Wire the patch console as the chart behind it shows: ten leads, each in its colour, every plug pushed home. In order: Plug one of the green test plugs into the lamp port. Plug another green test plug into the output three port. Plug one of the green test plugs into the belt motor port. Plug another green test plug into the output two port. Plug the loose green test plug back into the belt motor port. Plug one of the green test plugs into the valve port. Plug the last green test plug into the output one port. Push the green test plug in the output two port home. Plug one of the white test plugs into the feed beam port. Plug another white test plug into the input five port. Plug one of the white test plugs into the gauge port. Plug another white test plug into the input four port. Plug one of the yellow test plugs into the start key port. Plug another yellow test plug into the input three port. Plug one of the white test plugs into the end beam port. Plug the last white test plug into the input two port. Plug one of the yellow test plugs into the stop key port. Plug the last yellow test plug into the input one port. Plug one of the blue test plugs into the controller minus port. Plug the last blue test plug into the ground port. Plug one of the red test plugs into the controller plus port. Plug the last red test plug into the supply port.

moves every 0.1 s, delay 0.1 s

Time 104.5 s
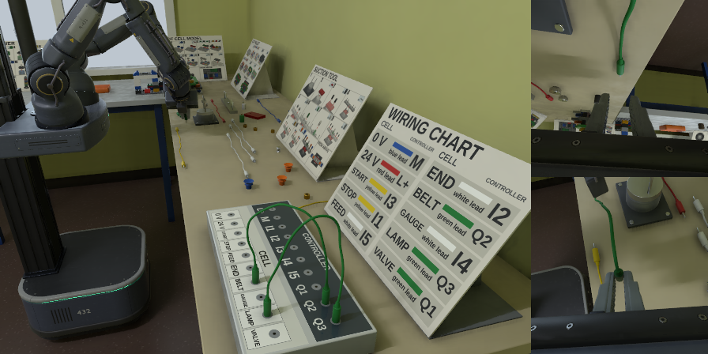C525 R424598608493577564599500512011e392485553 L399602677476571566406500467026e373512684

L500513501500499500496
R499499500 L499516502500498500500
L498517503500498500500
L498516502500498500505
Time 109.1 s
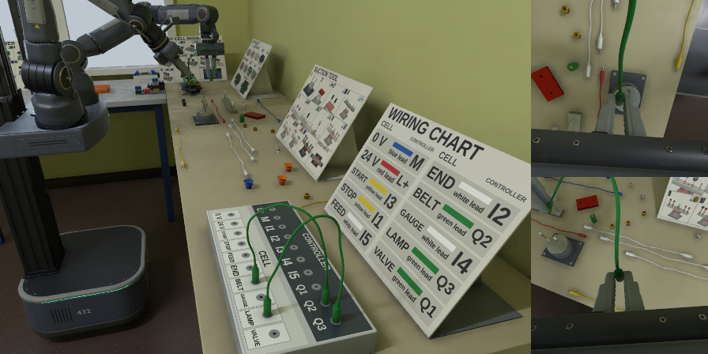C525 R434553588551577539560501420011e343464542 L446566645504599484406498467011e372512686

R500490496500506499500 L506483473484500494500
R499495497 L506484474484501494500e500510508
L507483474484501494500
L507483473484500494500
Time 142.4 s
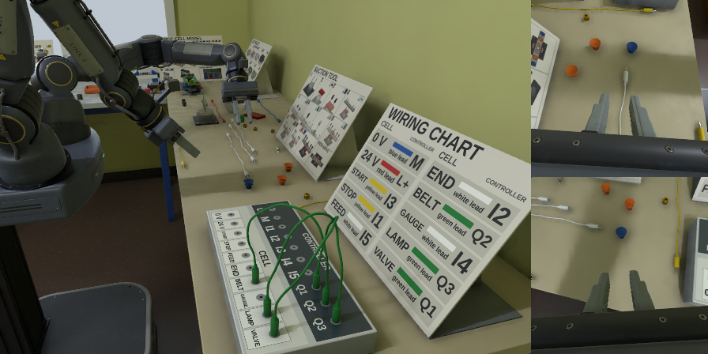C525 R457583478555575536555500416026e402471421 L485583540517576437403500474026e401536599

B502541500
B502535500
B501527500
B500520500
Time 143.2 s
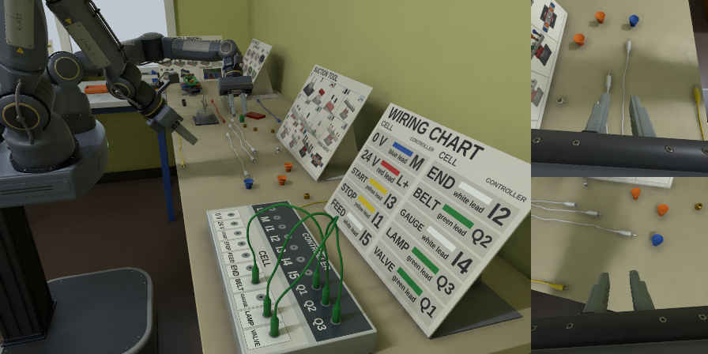C525 R453583497555575536554500416026e396471444 L480583560517576438403500474026e396536622

hold
hold
L498499504502500500500
L496500508504500501500
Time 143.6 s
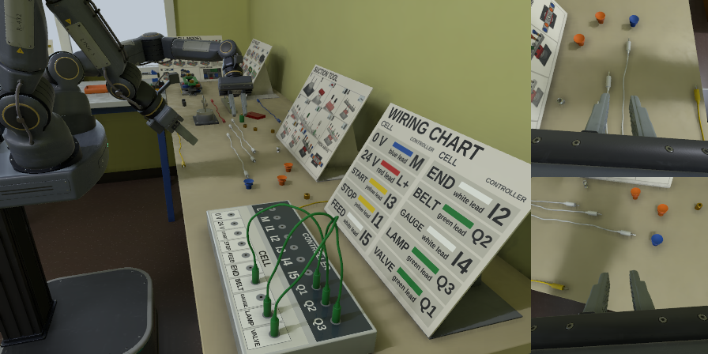C525 R453583497555575536555500416026e396471444 L480583560517577438403500474026e396536622

L493501515507500502500
L490502521510501503500
R500500501499499500500 L488501529513501503500
R502502502497498501500 L487500534515501503500
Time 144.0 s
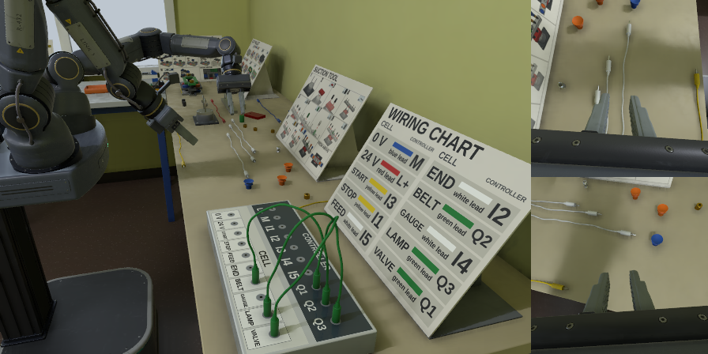C525 R453583497555575536555500416026e396471444 L477584567514583447403500475026e395532622

R504504502493496503500 L487500535516500504500
R506505503490494504500 L486501535516500504500e495484499
R507507504488493505500 L486501535516501504500
R508508504487492506500 L486502536516501504500
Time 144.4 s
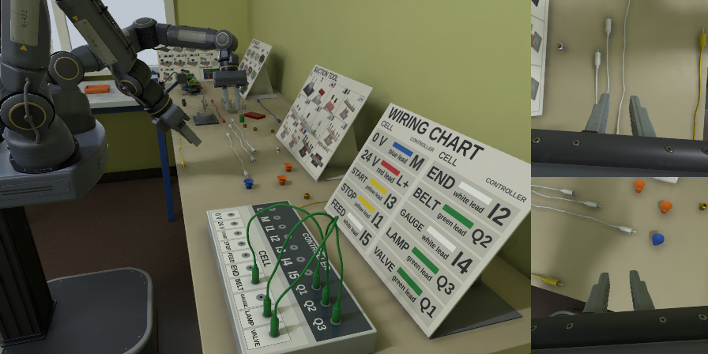C525 R455585499548582530561493421026e397470455 L471584584508595469403500475026e391523623

R509507505486491506500 L487499535516501504500
R510506505485491505500 L487498534516500504500
R510506504485491505500 L488498531515500504500
R510507503485492505500 L489499527513500503500e497493499
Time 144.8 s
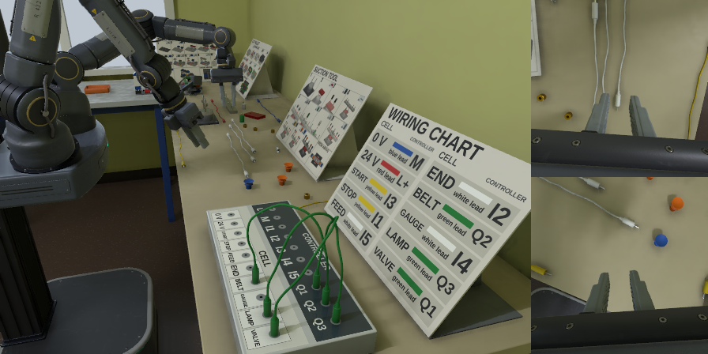C525 R459588501538591518572483433026e394470480 L466584598502600490403500476026e389516621

R510507502486492505500 L492499519509500502500
R510507503485491506500e500519549 L494499512506500501500
R510506502485491506500
R509506503486492505500
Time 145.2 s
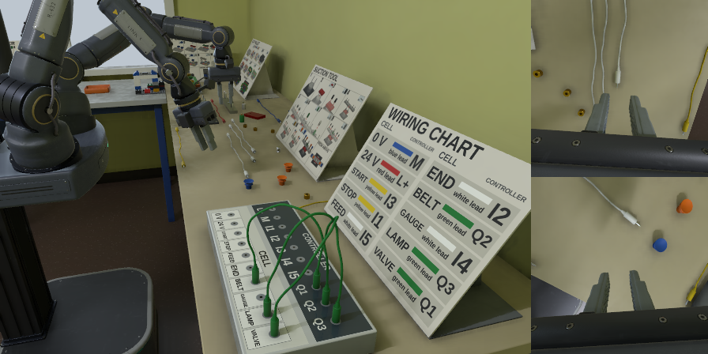C525 R464591503529596502581477447026e394477500 L464584604501600500403500476026e388515621

R510506503486492505500
R510506502486491506500
R510505502486491506500
R509505502486492506500
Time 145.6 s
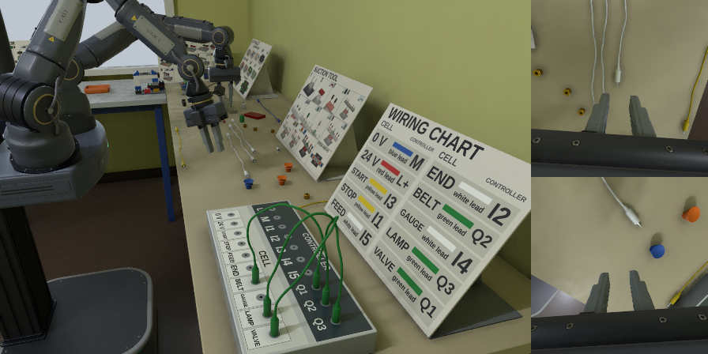C525 R467594504523597488588474460026e395484510 L464584604501600500403500476026e388515621

R510506503486491505500e506527528
R511506504486491505500
R511505504486491505500
R510505503486492506500
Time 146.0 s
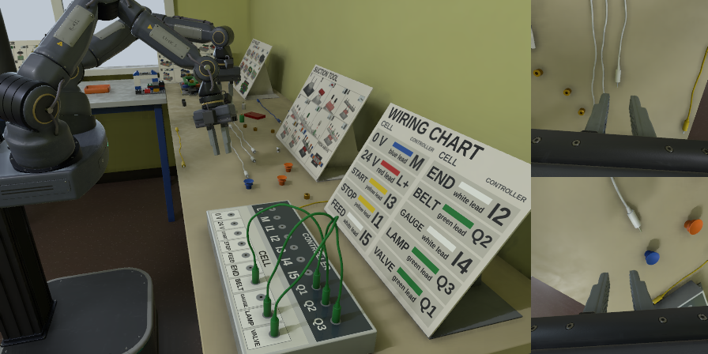C525 R473596506517593468595475480026e398497523 L464584604501600500403500476026e388515621

R510505503486492506500
R511505503486491506500
R513505503486491505500
R513504503486491505500
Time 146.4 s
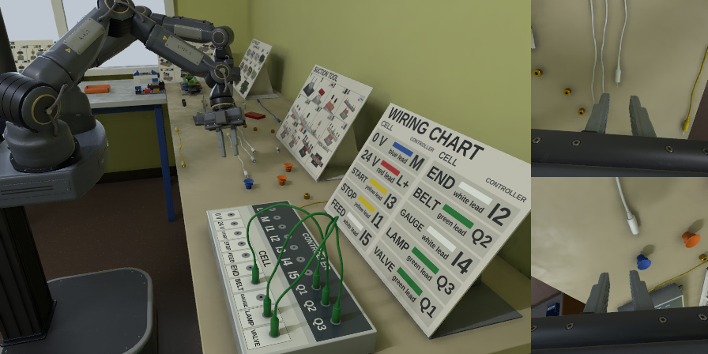C525 R478599508515586451598481496026e402507529 L464584604501600500403500476026e388515621

R512504503486491506500
R511505504486491506500
R512505503486491505500
R512504503486491505500
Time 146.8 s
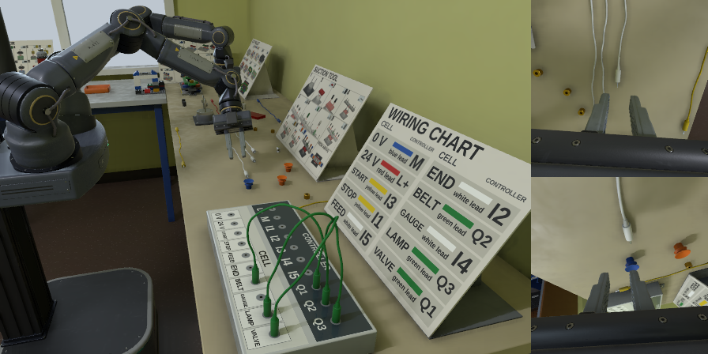C525 R482601509515577438599489510026e405516532 L464584604501600500403501476026e388515621

R511502502488493505500
R509503502489494504500
R507502501492495503500
R504502501495496502500
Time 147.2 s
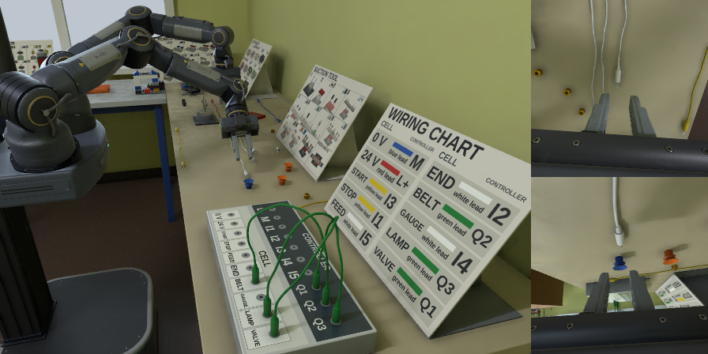C525 R487602511517566427598499522026e409528534 L464584604501600500403500476026e388515621

hold
hold
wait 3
R500499498
hold
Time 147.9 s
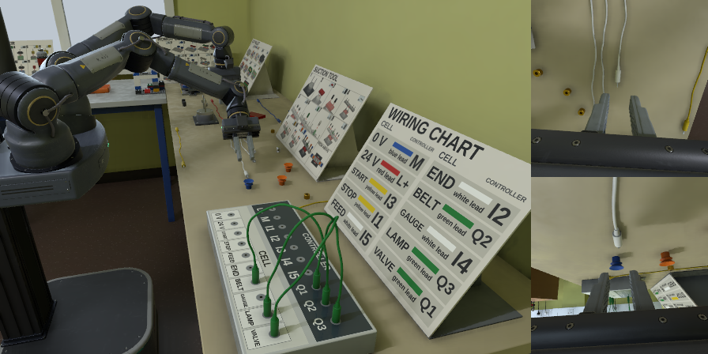C525 R487602511518565426597500524026e410529534 L464584604501600500403500476026e388515621

hold
hold
R499501499500500500503
R498504500
R498509501
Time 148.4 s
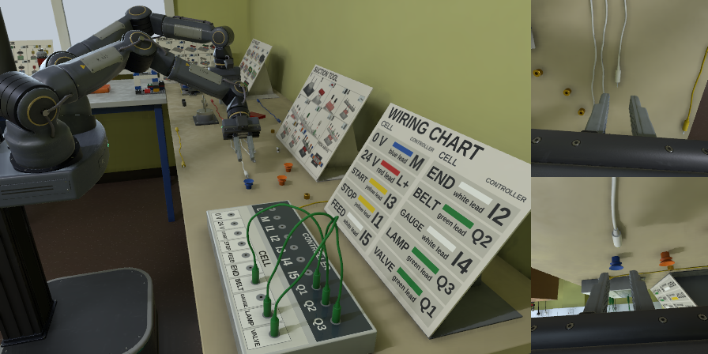C525 R488603511518565426597500524026e410529534 L464584604501600500403500476026e388515621

R498513503
R498515503500499500503
R498516503500499500495
R499515503
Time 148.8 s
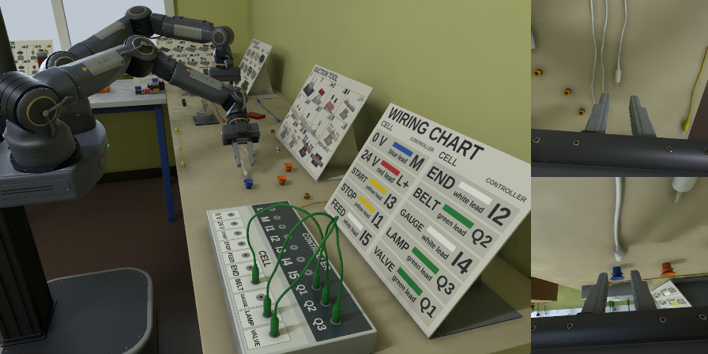C525 R487609513518564426597500524029e410534534 L464584604501600500403500476026e388515621

R499513502e502514501
R499510501500500500505
R499506500
R499504499
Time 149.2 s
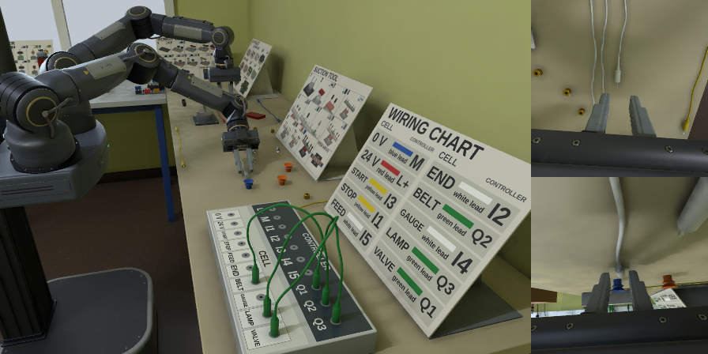C525 R487614514518564426597500524023e411538535 L464584604501600500403500476026e388515621

R499503499
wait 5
R499499499500500500476
hold
hold
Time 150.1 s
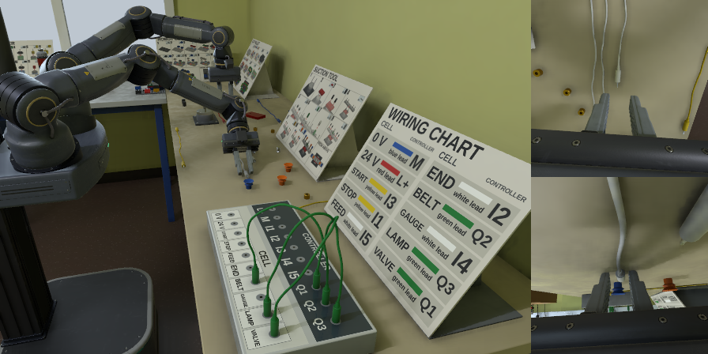C525 R487615514518564426597500524024e411539535 L464584604501600500403500476026e388515621

hold
hold
hold
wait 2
R500497499
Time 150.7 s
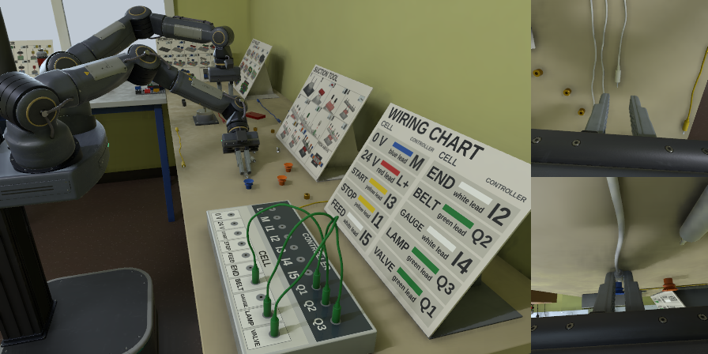C525 R487615514518564426597500524010e411539535 L464584604501600500403500476026e388515621

R500494499
R499489499501500500500
R498487500503500500500
R498487502506501500500
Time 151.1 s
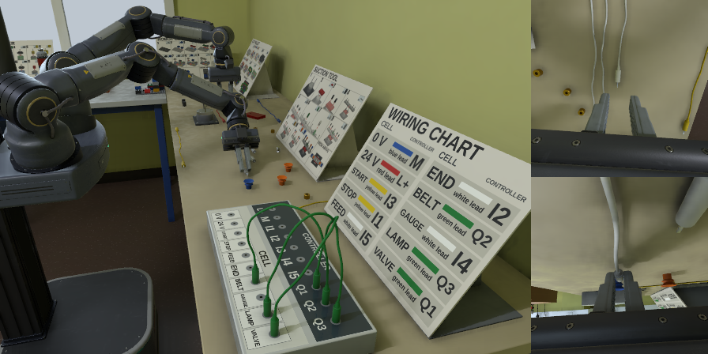C525 R487611514518565427597500524010e410535535 L464584604501600500403500476026e388515621

R498489503509501501500
R498492503512501502500
R497495504515502502500
R498497505517502502500
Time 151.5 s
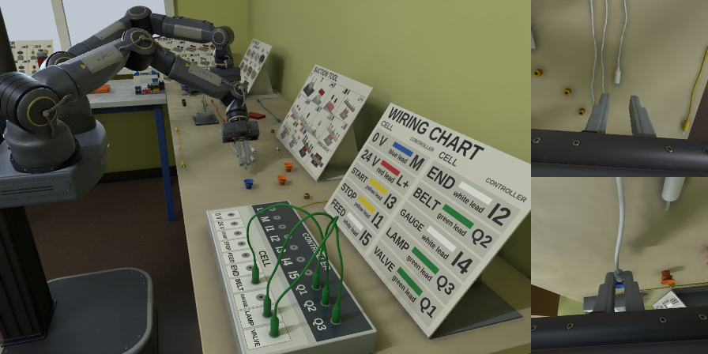C525 R486608516515577438597498522010e411525532 L464584604501600500403500476026e388515621

R498498505517502502500
R498498505517502502500e506477485 L500500499502500501500
R498497505517502502500 L500502500503500501500
R498496506518501503500 L499504499506500502500
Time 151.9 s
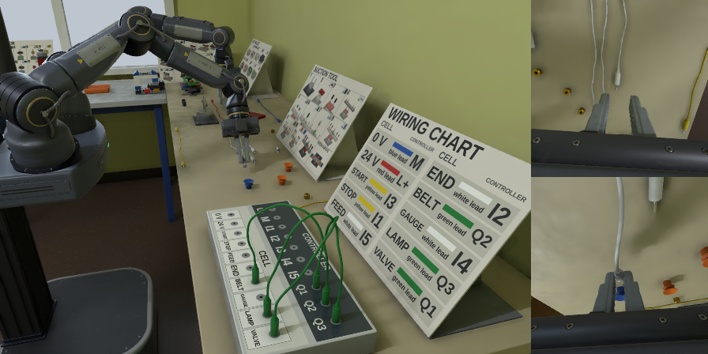C525 R485607518511590458598496519010e413515526 L464585604500600502403500476026e389515621

R497496506518502503500 L498506498509500502500
R497496506517502502500 L499508497511500502500
R498496506517502502500 L500509498512500503500
R498495507517502502500 L500509499513500503500
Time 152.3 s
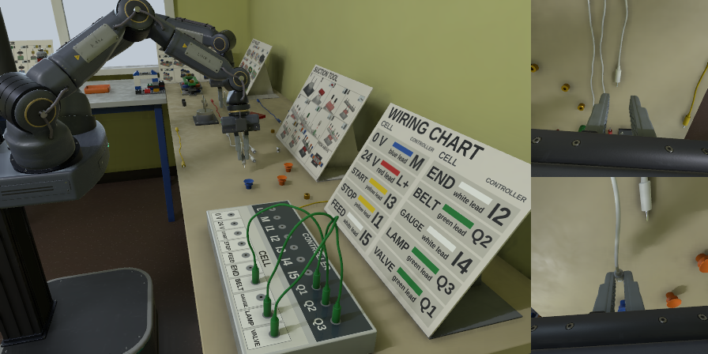C525 R485606521507598481599496516010e416505516 L464588603496599516403500476026e393514616

R497495507518502503500e510484476 L501509499514500503500
R497495507518501503500 L500508500514500503500
R497495506517502502500 L499508500513500503500
R497495506517502502500 L499509500513500503500
